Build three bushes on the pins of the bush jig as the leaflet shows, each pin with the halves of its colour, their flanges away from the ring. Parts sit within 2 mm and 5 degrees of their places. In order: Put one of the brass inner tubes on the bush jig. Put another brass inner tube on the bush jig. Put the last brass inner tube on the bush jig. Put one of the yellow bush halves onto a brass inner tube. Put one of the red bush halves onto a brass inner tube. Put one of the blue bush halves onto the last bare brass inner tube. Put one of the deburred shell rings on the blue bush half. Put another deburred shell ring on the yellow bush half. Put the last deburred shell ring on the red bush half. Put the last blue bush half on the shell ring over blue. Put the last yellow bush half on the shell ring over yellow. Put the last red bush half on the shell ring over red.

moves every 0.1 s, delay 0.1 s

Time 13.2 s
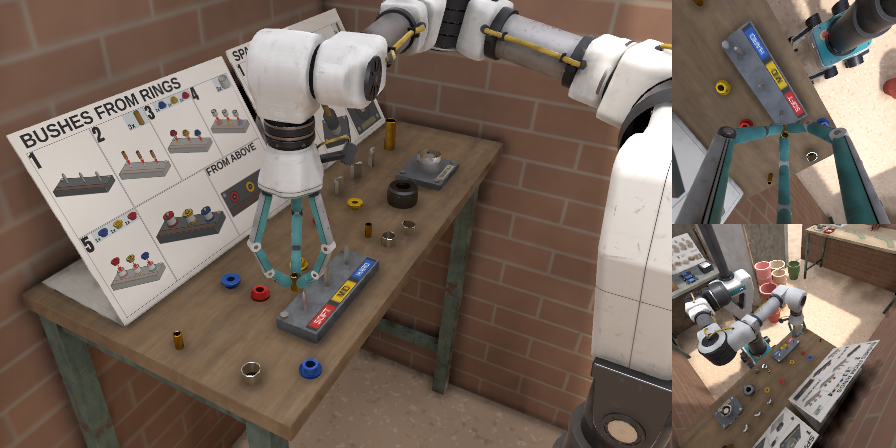C533 R485622406499600499496499400006t500492698i508506699m491506699e541551479

R506505506
R504503503
hold
hold
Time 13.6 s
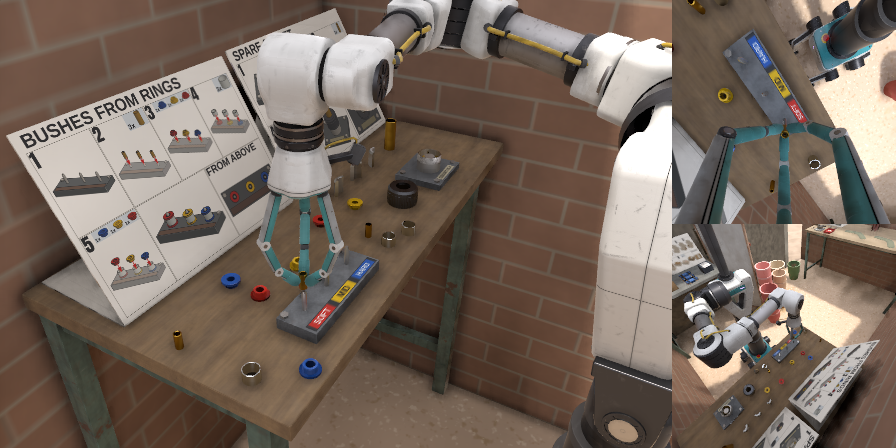C533 R487624408499600499496499400006t500492698i508506699m491506699e543551481

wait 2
R500500499
R501501499
R501502499
R501502499
R500502499
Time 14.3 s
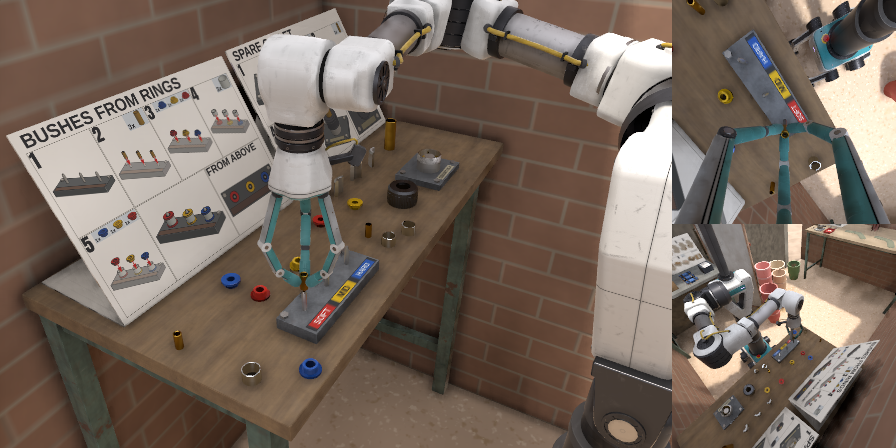C533 R487624408499600499496499400006t500492698i508506699m491506699e543551482

R500502499
R500503498
hold
R500502498
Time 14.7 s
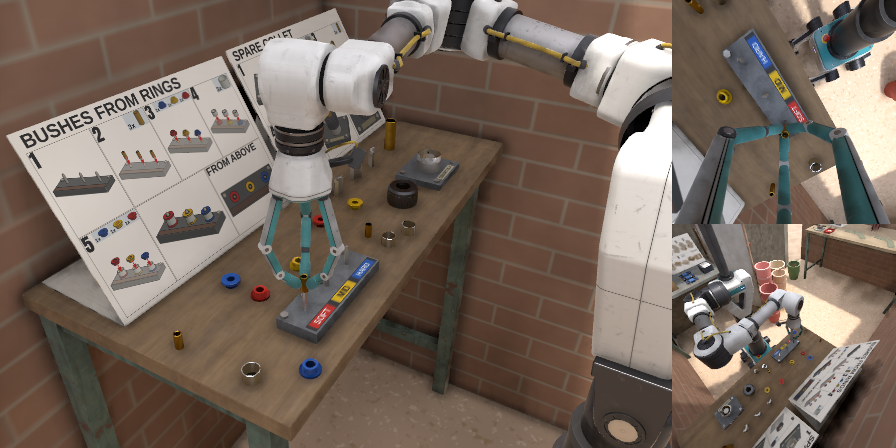C533 R487625408499600499496499400006t500492698i508506699m491506699e543552482

R500502499
R500502499
R500503499
R500503499
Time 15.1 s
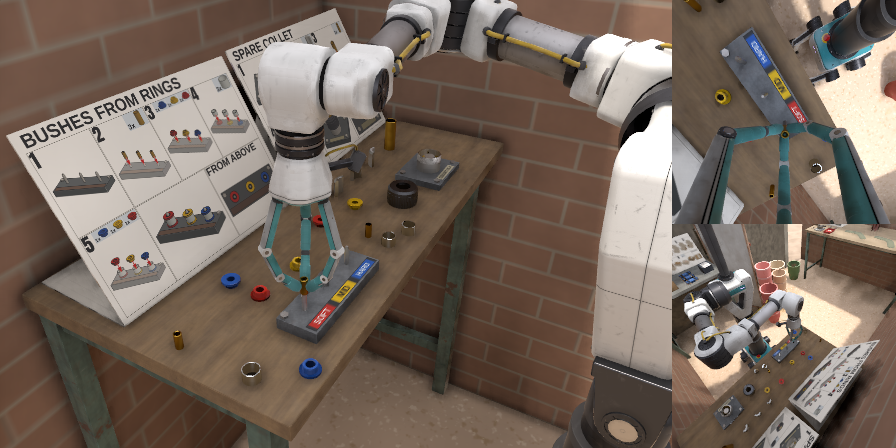C533 R487626408499600499496499400006t500492698i508506699m491506699e543552482

R500504499
R500505499
R500506499
R500507499t500511497i482489492m519491492
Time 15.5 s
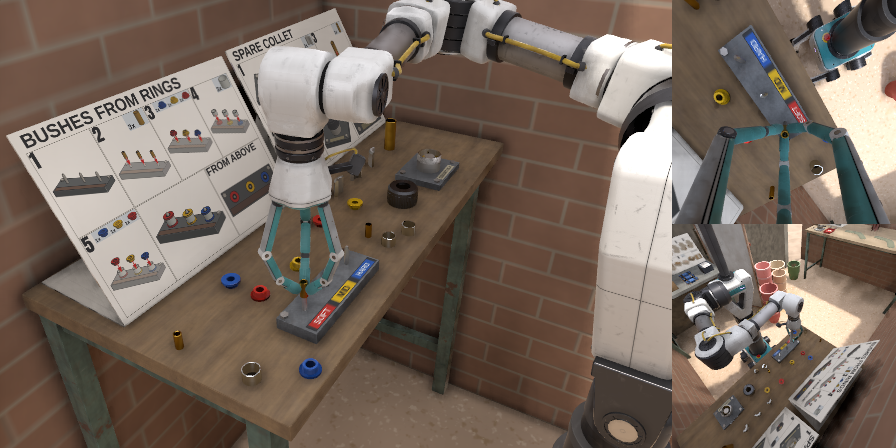C533 R487628408499600499496499400006t500492698i508506699m491506699e543553482

R501507499
R501507498
R500507498
R500506498
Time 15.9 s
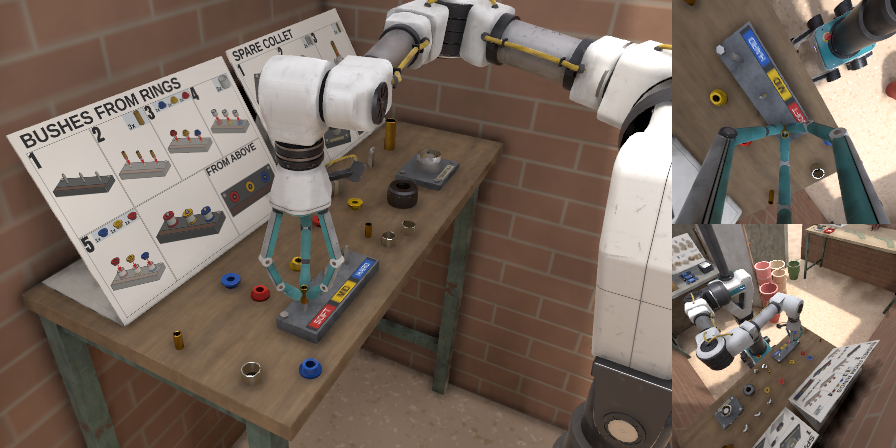C533 R487630408499600499496499400006t500492699i508506699m491506699e543555482

R500505499
R500504499
R501504499
R501504499
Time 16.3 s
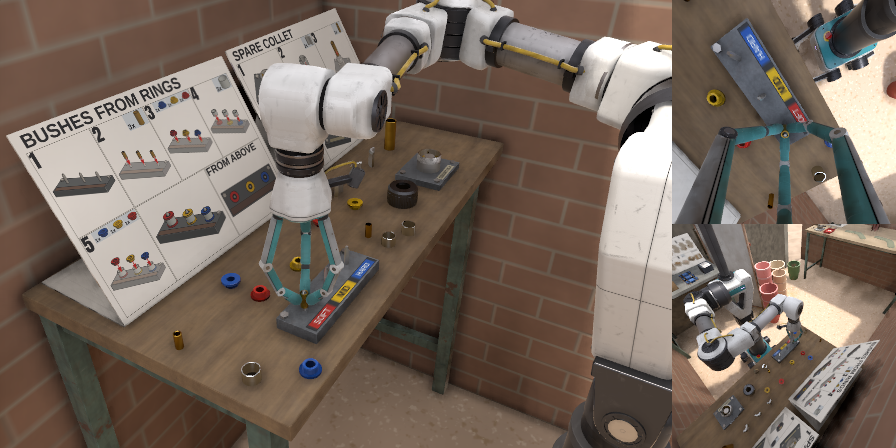C533 R487633408499600499496499400006t500492699i509506699m491506699e543556482

R501503499
R500502499t500511496m518489492
R500501499
R500501499
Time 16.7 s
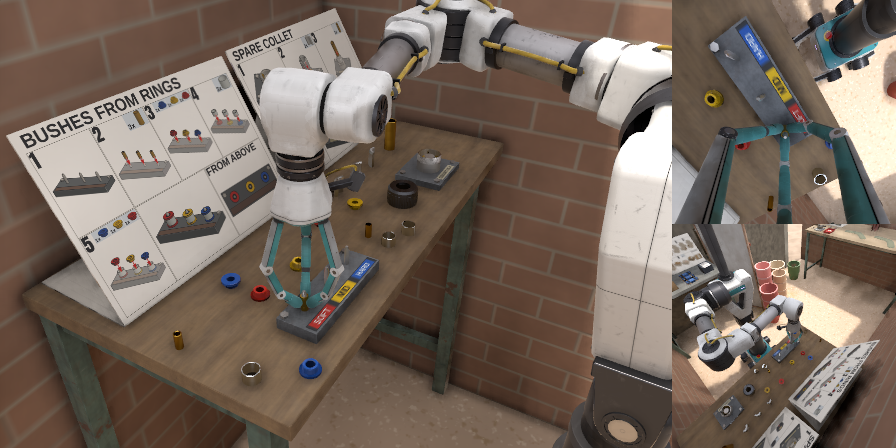C533 R487634408499600499496499400006t500492699i508506699m491506699e543557482

hold
R501501499
R500499499
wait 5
Rt500507498i489494496m511494496
R501500498t500501500i498499500m502499500
Rt500499500i501500500m499500500
Rt500499500i501501500m499501500
Rt500498499i502501499m499501499
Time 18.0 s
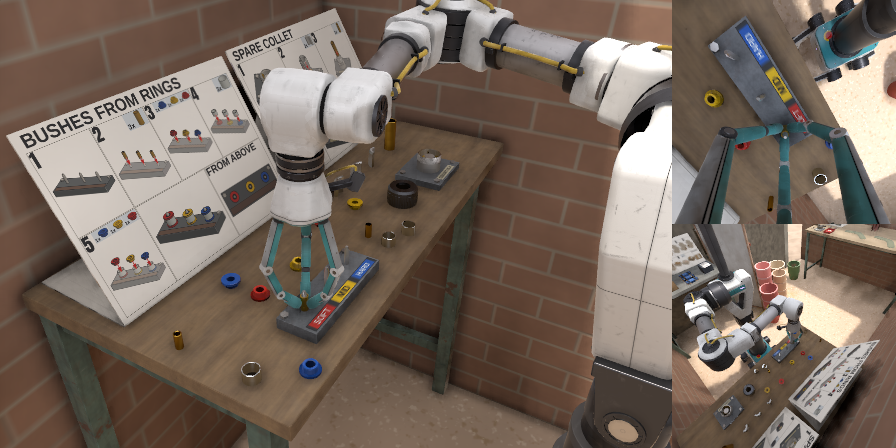C533 R487634408499600499495499400010t500491700i510507700m489507699e543557482

Rt500498500i502501500m498501500
R500499499t500491500i506503500m493503500
Rt500489500i508504500m491505500
Rt500491500m494503500
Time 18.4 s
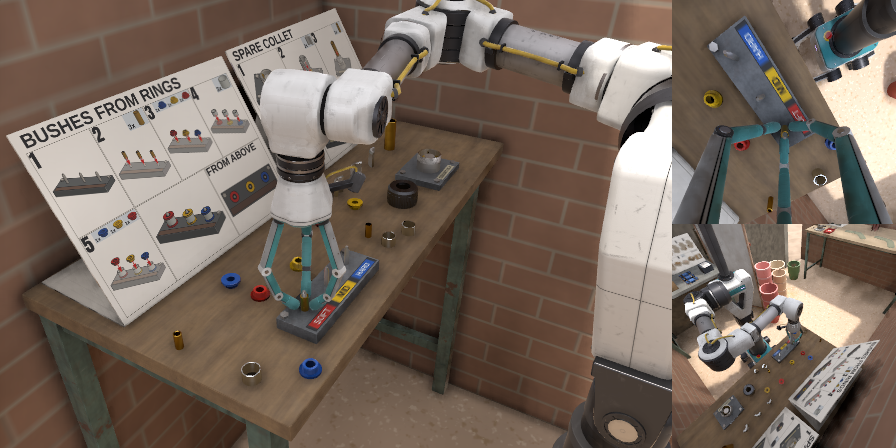C533 R487634408499600499496499400021t500484699i514509699m485509699e543557482

hold
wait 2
R500497499
R500494499
R500489499
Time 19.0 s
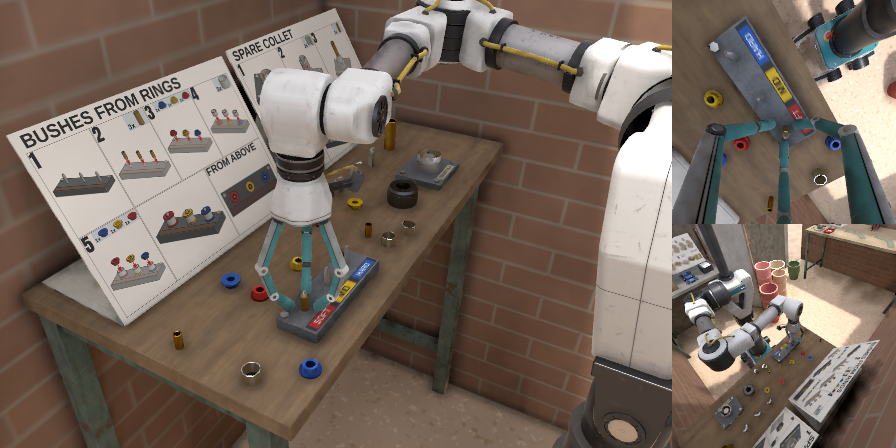C533 R487634408499600499496499400031t500478699i519511699m481511699e543557482

R500484499
R498478498
R494475496
R484477493
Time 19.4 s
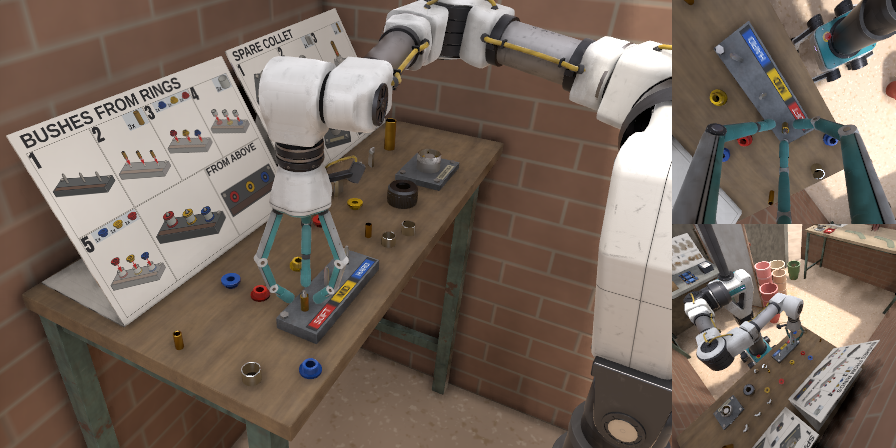C533 R487630408499600499495499400031t500478699i519511699m481511699e543555482

R473482489
R463489486
R458494484
R454498483
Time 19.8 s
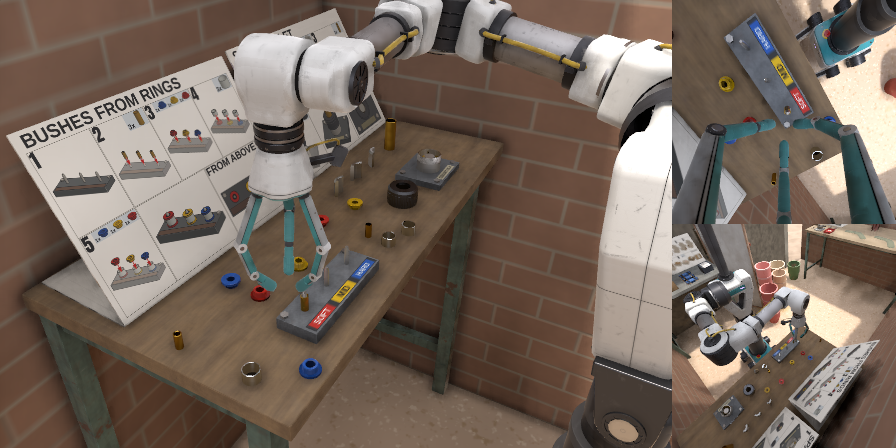C533 R479623406500600499496499400031t500478699i519511699m481511699e539552477

R452500482e476500463
R451500482e476501460
R452500481
R454500481
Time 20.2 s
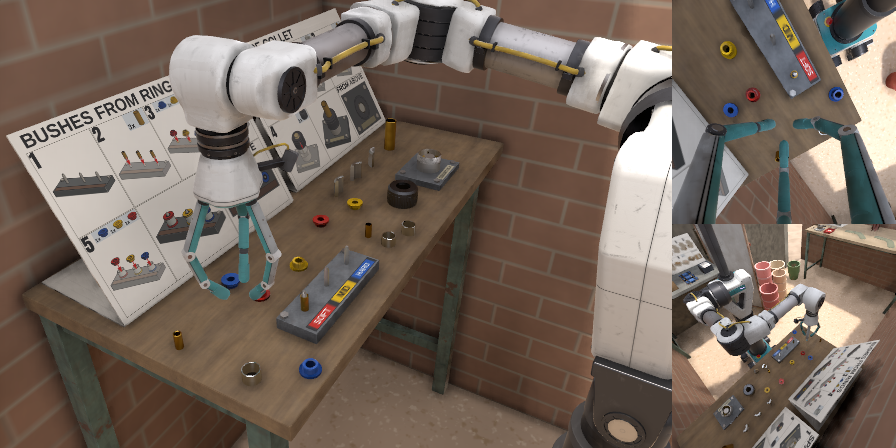C533 R464623401500600499496499400031t500478699i519511699m481511699e531552465

R456503482
R462511486
R470520489
R482527493
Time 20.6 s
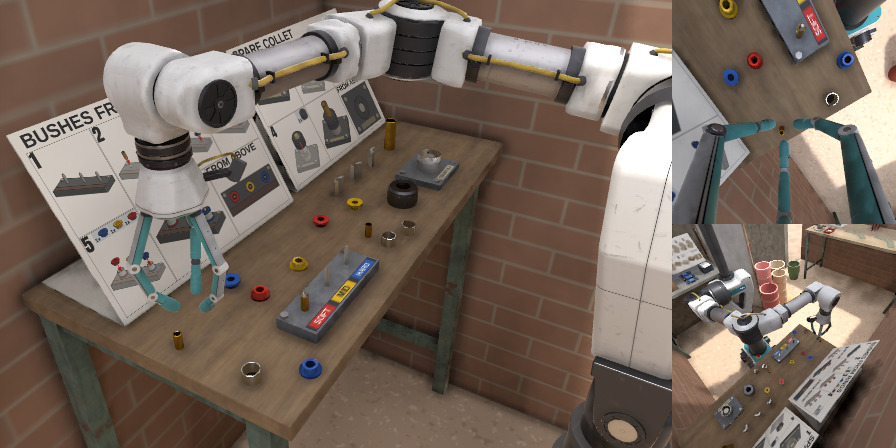C533 R449624395500600499496499400031t500478699i519511699m481511699e523554450

R492529496
R498526498
R500522499e499511500
R500516499e499506499
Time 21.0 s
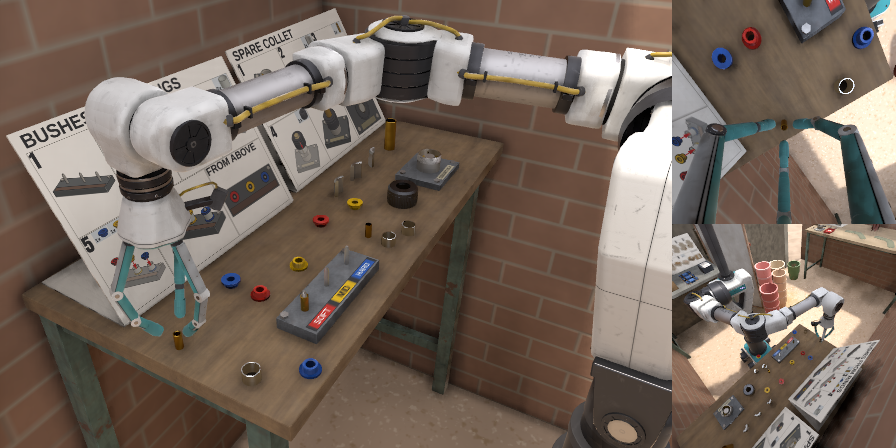C533 R444633394500600499496499400031t500478699i519511699m481511699e521560446

R501511499
hold
hold
hold
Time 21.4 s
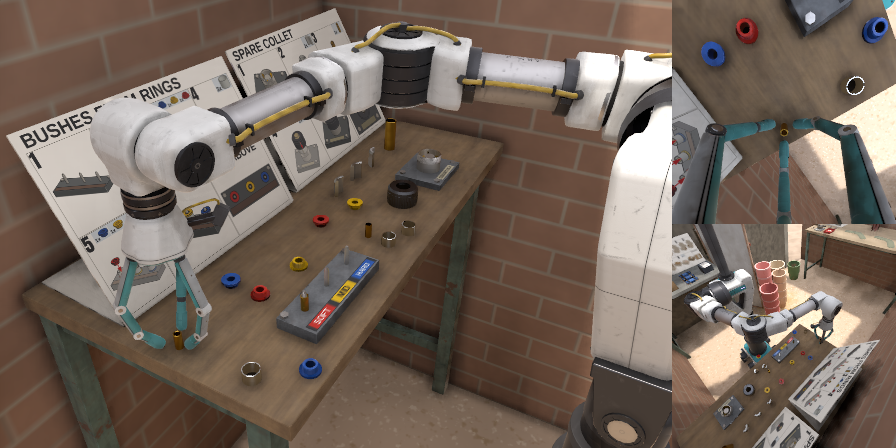C533 R444638394500600500496500400031t500478699i519511699m481511699e521561446

hold
Rt500505500i497498500m503498500
hold
Rt500505500i497498500m503498500
Rt500505500i497498500m503498500
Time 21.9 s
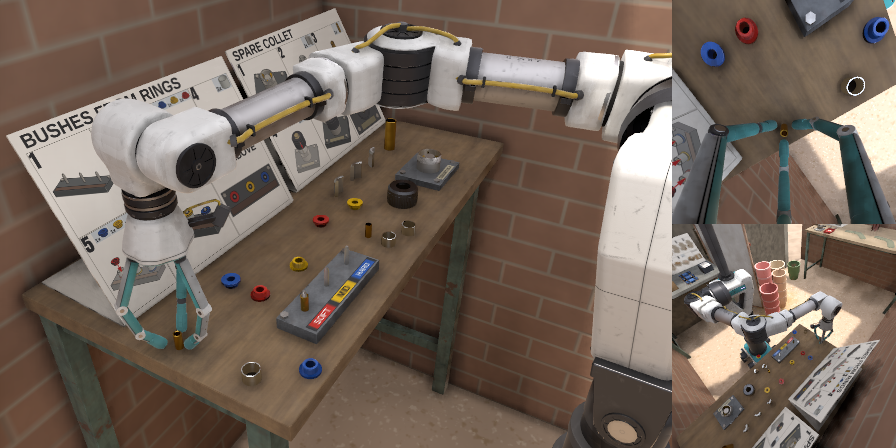C533 R444638394499600499496499400025t500482699i517510699m483510699e521562446

Rt500505500i497498500m503498500
Rt500505500i497498500m503498500
Rt500505500i497498500m503498500
Rt500505500i497498500m503498500
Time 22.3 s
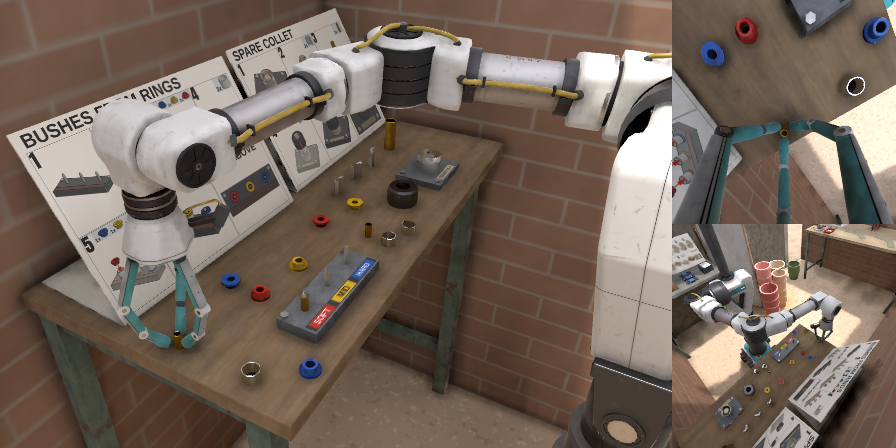C533 R444638394499600499496499400016t500488699i513508699m486508699e521562446

Rt500505500i497498500m503498500
Rt500505500i497498500m504498500
Rt500501500i499500500m501500500
Rt500505497i493496497m507496497
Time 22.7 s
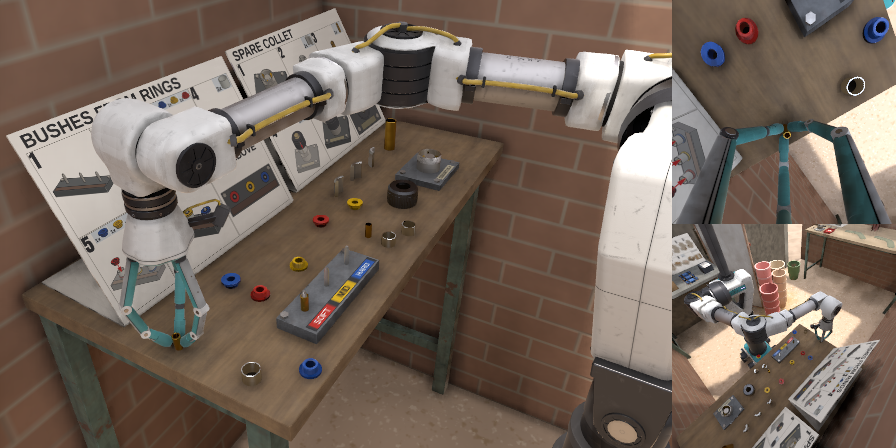C533 R444638394499600499496499400009t500493700i511506699m489506699e521562446

Rt500510495i486492494m513492494
Rt500513494i483490492m517490492
Rt500511496m517492493
Rt500508497i488494495
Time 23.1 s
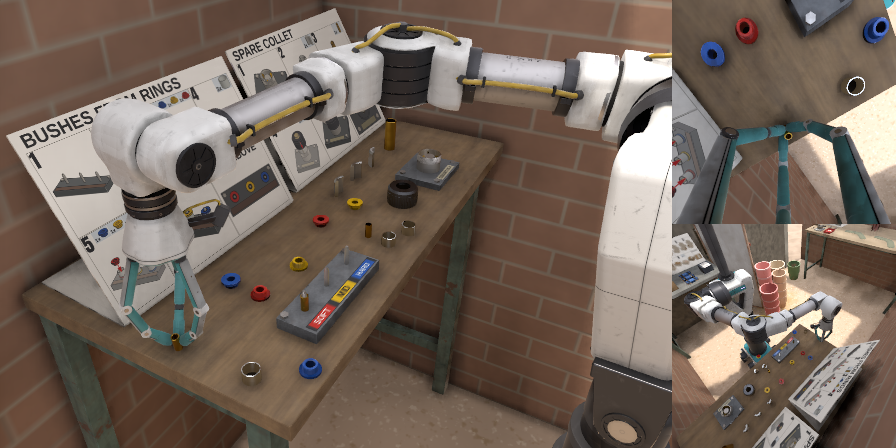C533 R444638394499600499496499400000t500499697i506503697m493503697e521562446

Ri488493495m513493495
Rt500496502i503501502m498502502
Rt500499503i500500502m500500502
Rm502500501
Rt500494501i500500501m501500500
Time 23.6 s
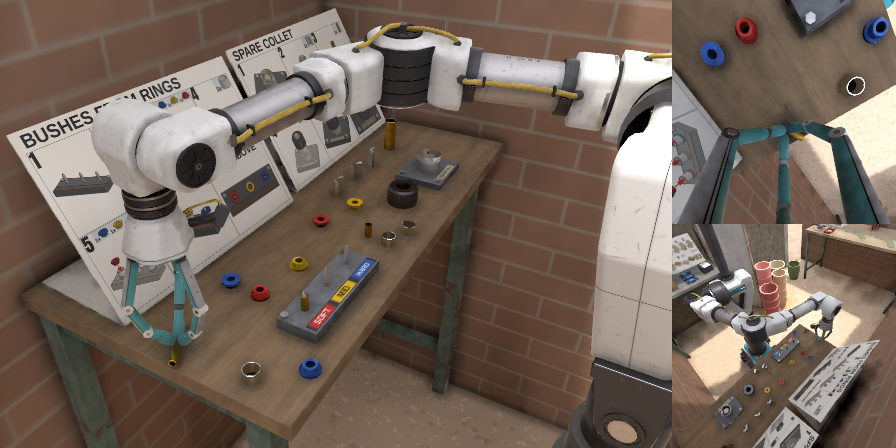C533 R444638394499600499496499400002t500496699i508504699m491504699e521562446

Rt500488500i505503500m495503500
Rt500485500i509505500m491505500
Rm492505500
hold
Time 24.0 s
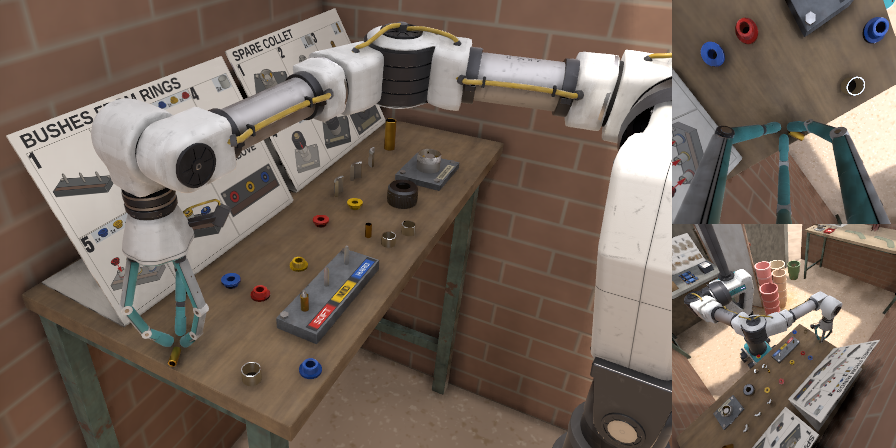C533 R444638394499600499496499400016t500485700i512507700m488507700e521562446

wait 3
R501498499
hold
R501497499
hold
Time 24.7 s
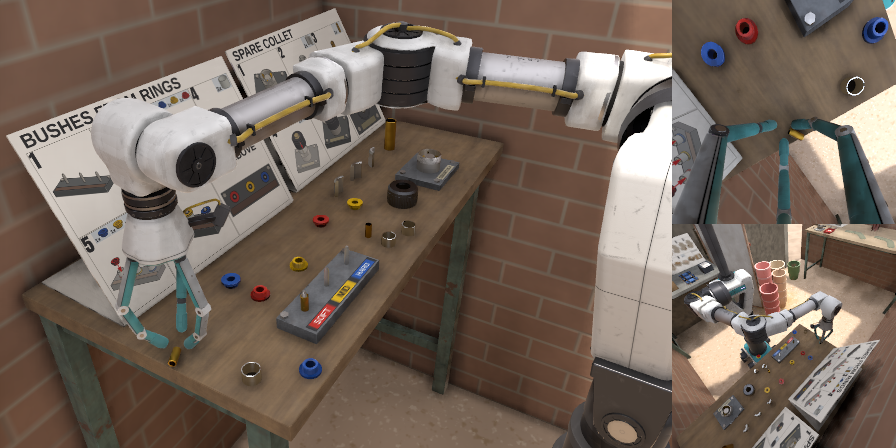C533 R444638394499600499496499400026t500481700i517510700m483510699e521561446

R500497500499501500500
R500497500499502499500
R500496500498503499500
R500496499497504498500
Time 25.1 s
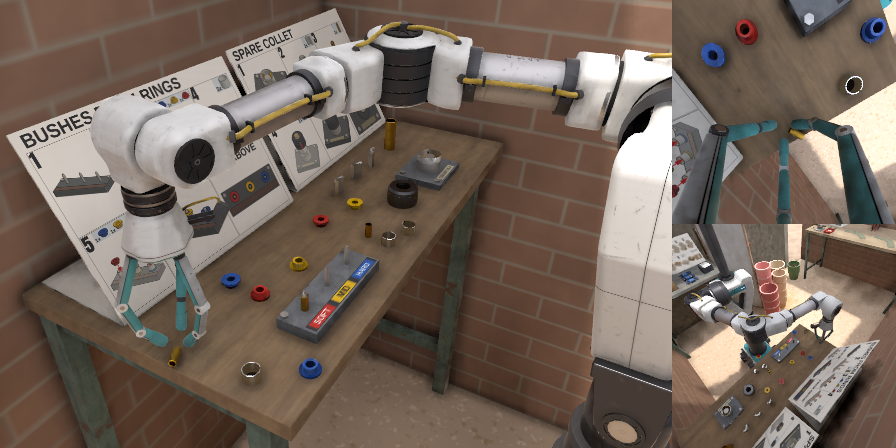C533 R444637394500600499494499400026t500481700i517510700m483510699e521561446

R501496500496506498500
R501496501495507497500
R501496501494508497500
R500496501493509496500
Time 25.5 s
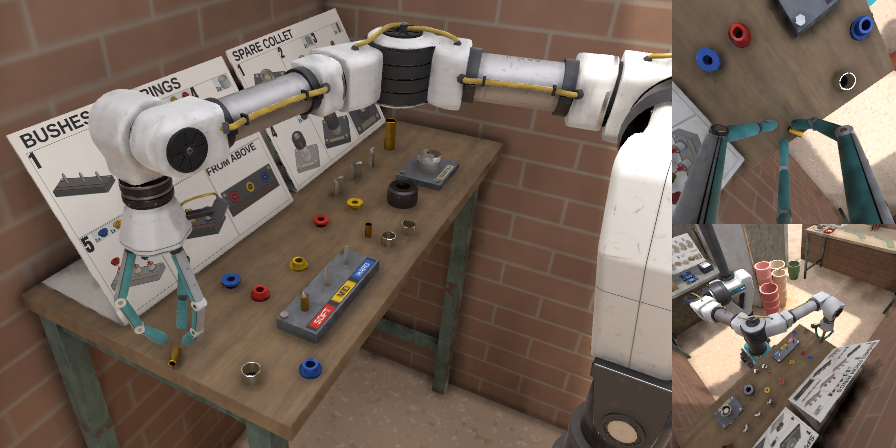C533 R444636394502600494488494401026t500481700i517510700m483510699e521562447

R500495501492511496500
R500495502491512495500
R500495501491513495500
R500496500490513495500
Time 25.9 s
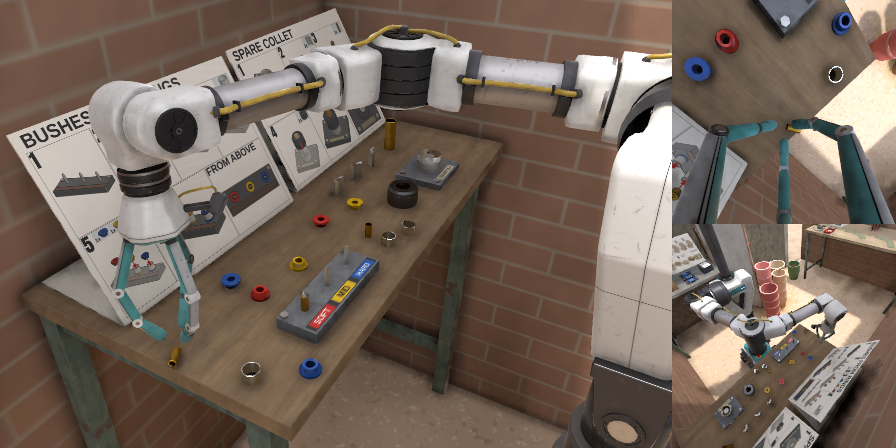C533 R444635394506599484475486404026t500481700i517510700m483510699e522563448

R500496499490514495500
R500497499489515494500
R501498499489515494500
R501498498489515494500e503508509
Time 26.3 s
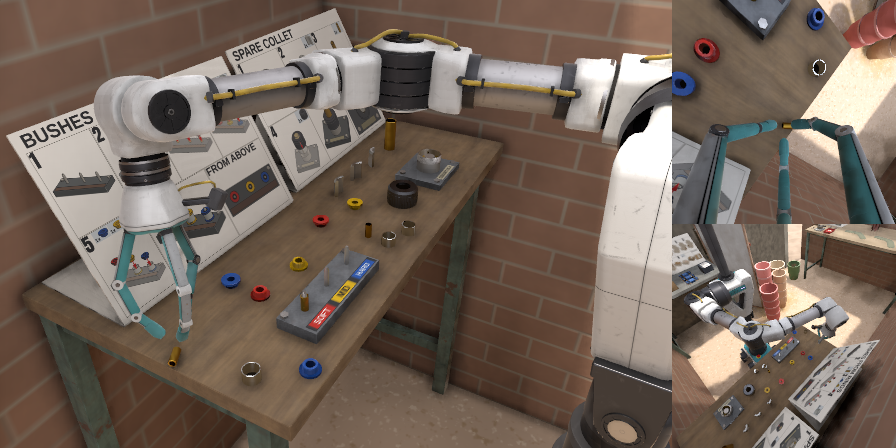C533 R444634393508596471459477412026t500481700i517510700m483510699e523566451

R501499498489515494500
R501499497488516494500
R501501498488516493500
R501501498489516494500
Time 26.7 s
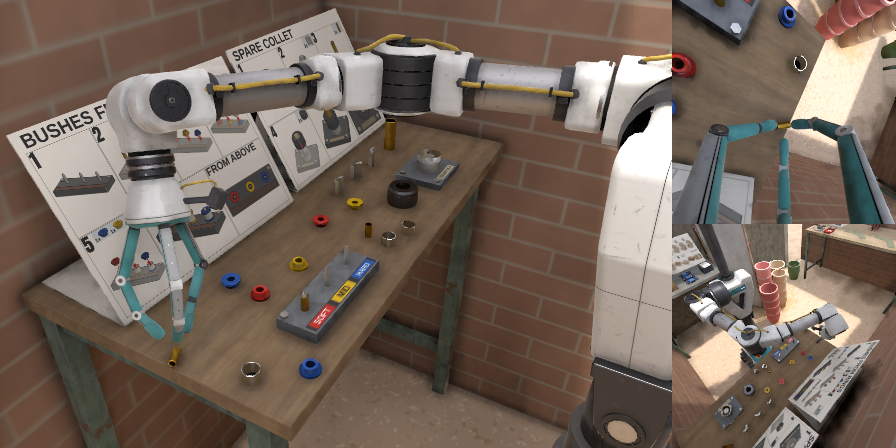C533 R444634392508590458442470424026t500481700i517510700m483510699e524569455

R501501498489515494500
R501501498489514494500
R501502498489514494500
R501502498490513495500
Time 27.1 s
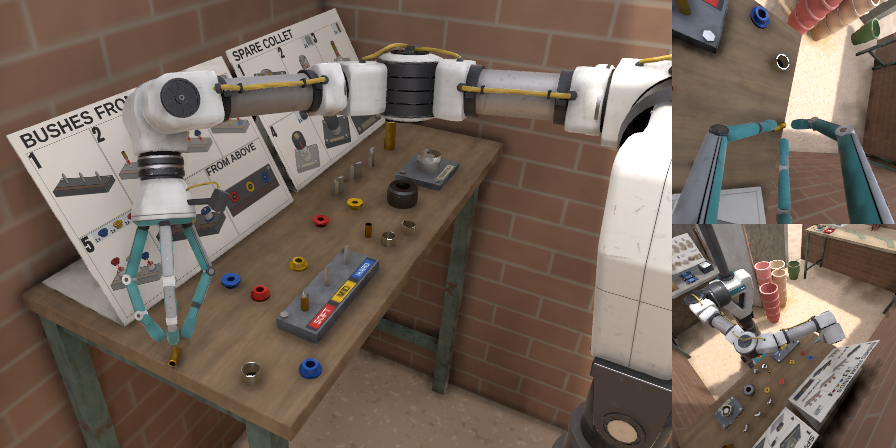C533 R444634391506584446428466439026t500481700i517510700m483510699e527573460

R501501497491513495500e508510513
R502501498492511496500
R502501498492510496500
R501501498493509496500
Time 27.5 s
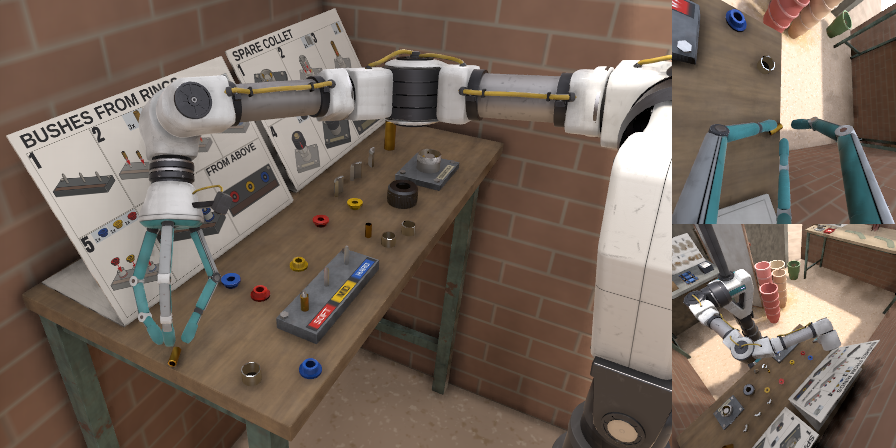C533 R444634390502577437419464454026t500481700i517510700m483510699e530577464

R501500498494508497500
R500501498495507497500
R501501498496506498500
R501500498497505498500
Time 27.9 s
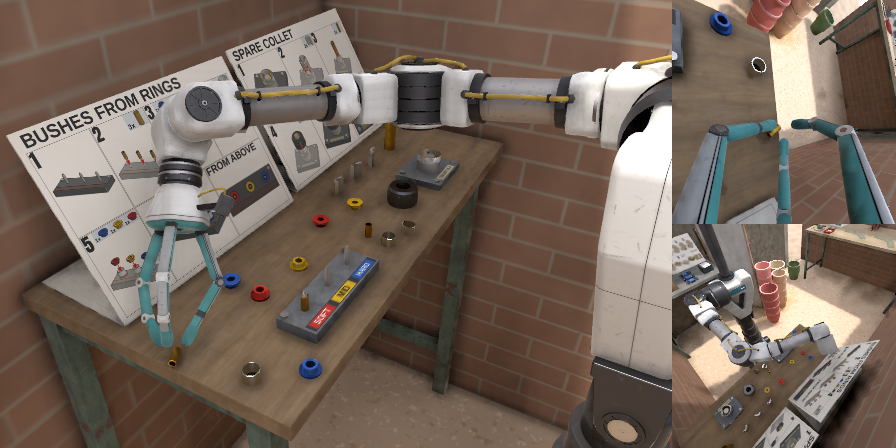C533 R444635390499573431414465464026t500481700i517510700m483510699e533580468

R501500498498503499500
hold
hold
hold
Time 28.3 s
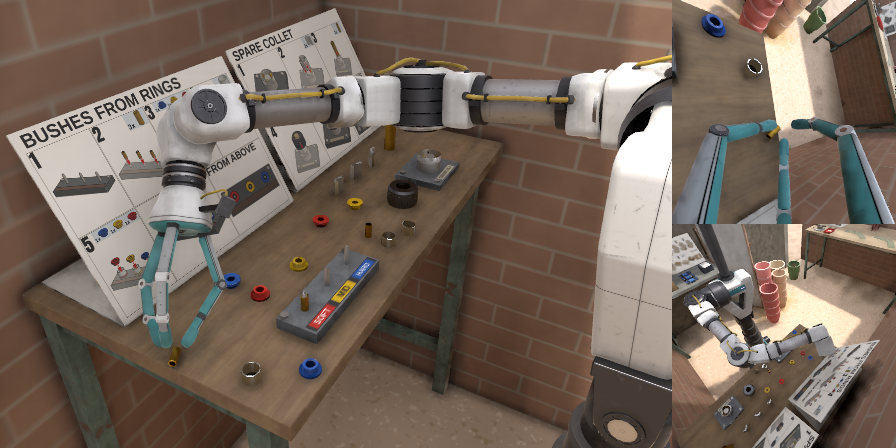C533 R444635389497571430412465468026t500481700i517510700m483510699e534582469

hold
R501501499
R501503499
R501504499
R501505499
R501505499
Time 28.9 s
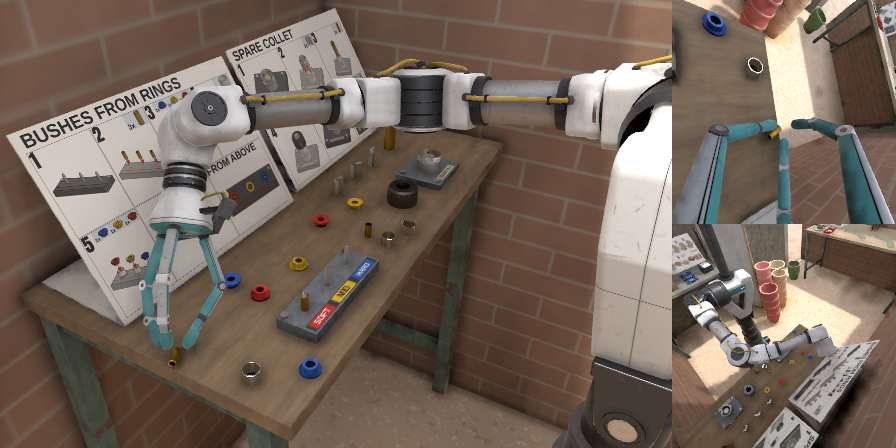C533 R444636389497571430412465468026t500481700i517510700m483510699e534582469

R500505499
R500505499
R500504498
R501503499
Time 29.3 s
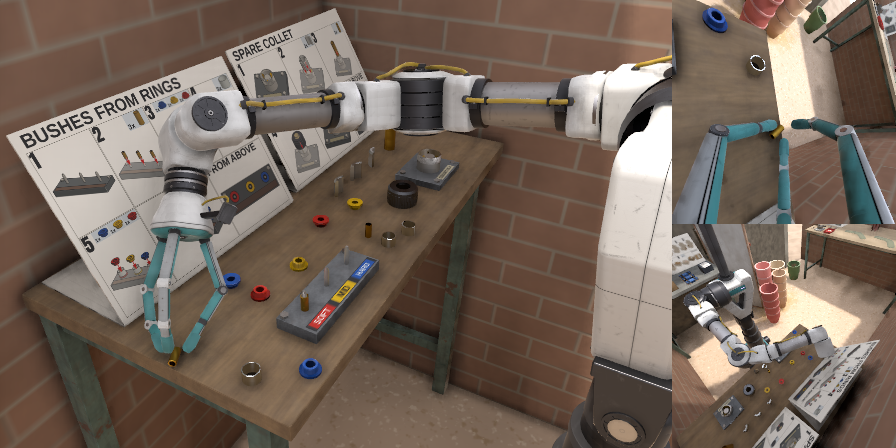C533 R444637389497571430412465468026t500481700i517510700m483510699e534583469

R500502499
hold
R500501499
hold
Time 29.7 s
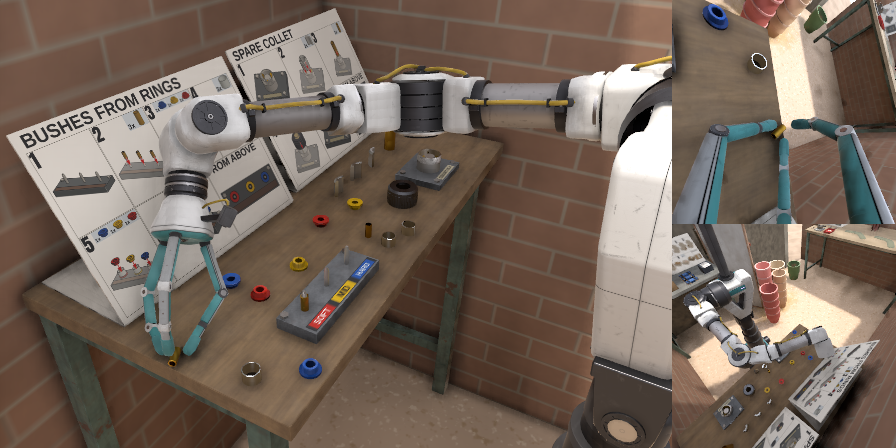C533 R444639389497571430412465468026t500481700i517510700m483510699e534584469

R501501499
hold
hold
R500500498
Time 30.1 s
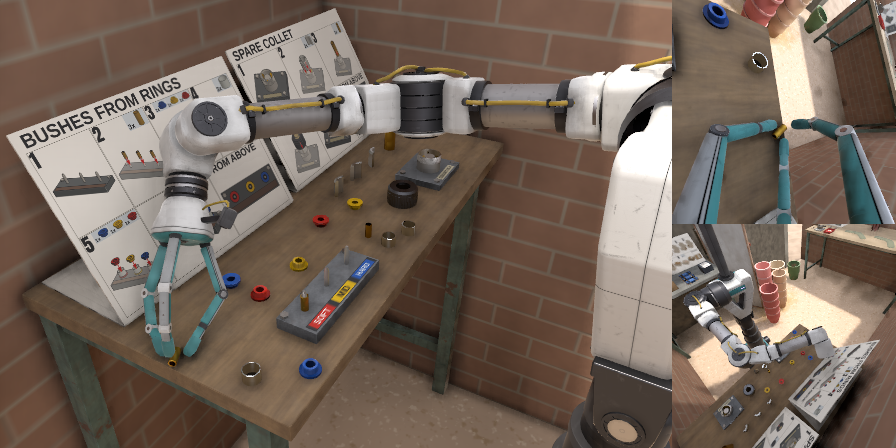C533 R444639389497571430412465468026t500481700i517510700m483510699e534584469

hold
R501501498
hold
hold
R501500499
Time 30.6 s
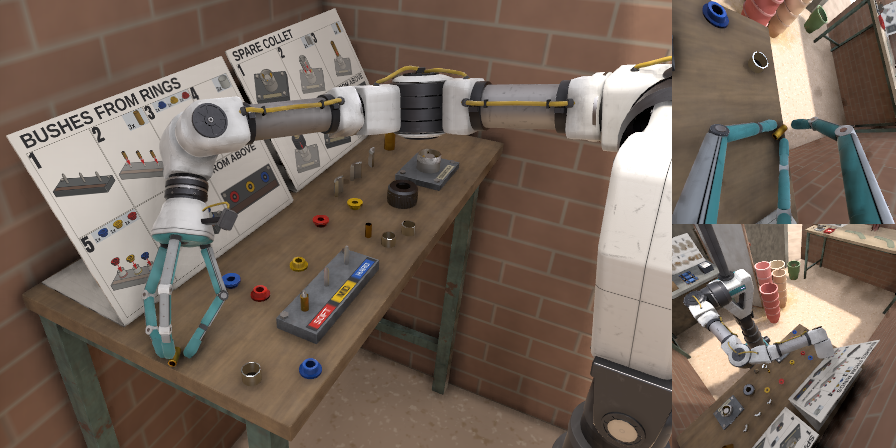C533 R444640389497571430412465468026t500481700i517510700m483510699e534585469

R500500499
hold
R500501499
hold
hold
R500499499t500499500
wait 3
Rt500499500
hold
Rt500504500i496498499m504498500
Rt500504499i494497498m505497498
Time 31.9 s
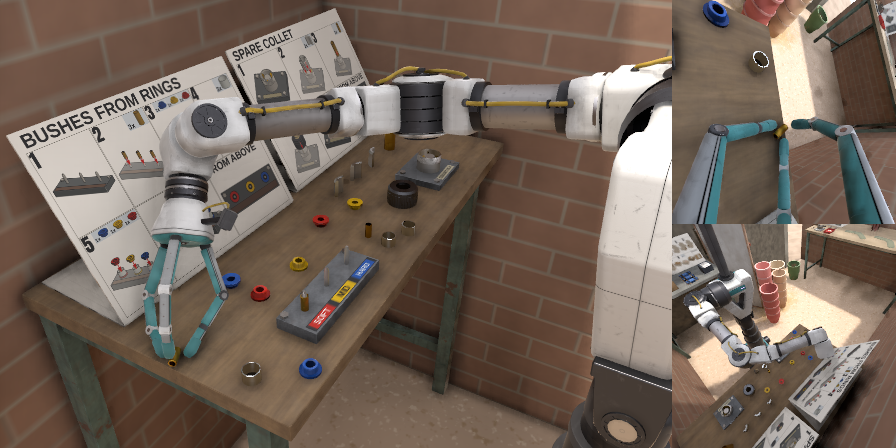C533 R444640389497571430412465468026t500481699i517510700m483510699e534585469

Rt500508497i489494496m510494496
Rt500508498i489494497m510494497
Rt500497501i503502501m497502501
Rt500499501i501501501m499500501
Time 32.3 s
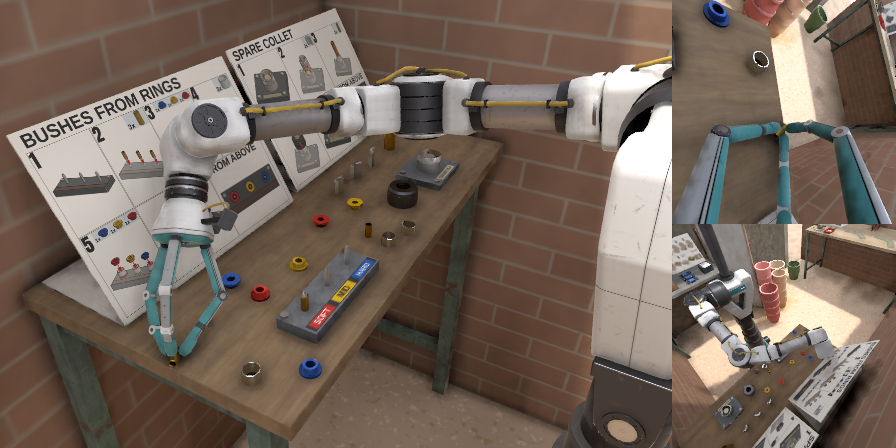C533 R444640390497571430412465468006t500489697i506504696m493505696e534585469

hold
Rt500503500i497498500m503498500
Ri499499500
R500500499t500502500i499499500
